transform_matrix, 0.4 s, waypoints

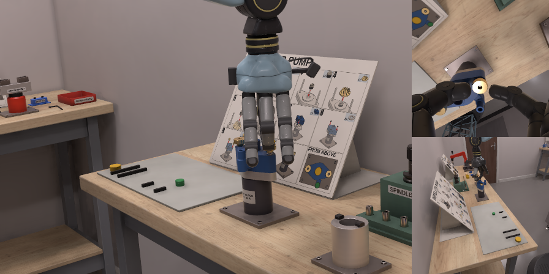R 694 -499 999, 0 0 -100, -36 -93 0, 26, tips 0 -26 158, 30 123 158, 0 23 159, -30 122 160. Base. Camera 224 -1652 1334, 28 93 -24, 95 -31 -8
matrix: 0.933 -0.361 -0.001 0.694 -0.361 -0.933 0.004 -0.499 -0.002 -0.003 -1.000 0.999; gripper: 0.026; thumb: 0.000 -0.026 0.158; index: 0.030 0.123 0.158; middle: 0.000 0.023 0.159; ring: -0.030 0.122 0.160
base: 0.000 0.000 0.000

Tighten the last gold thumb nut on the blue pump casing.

matrix: 0.933 -0.361 -0.001 0.694 -0.361 -0.933 0.004 -0.499 -0.002 -0.003 -1.000 0.998; gripper: 0.024; thumb: 0.000 -0.024 0.158; index: 0.030 0.125 0.157; middle: 0.000 0.022 0.159; ring: -0.030 0.125 0.157
